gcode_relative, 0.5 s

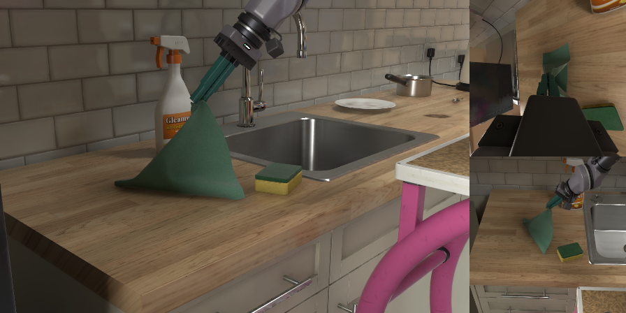R 678 288 1075, 36 52 -77, -11 -80 -59, 2. Camera -56 944 1236, 67 -69 -27, -72 -70 0

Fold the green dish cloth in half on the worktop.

G91 G1 X-11.7 Y3.4 Z-6.2 A1.3 B0.2 C-1.6 S3.8
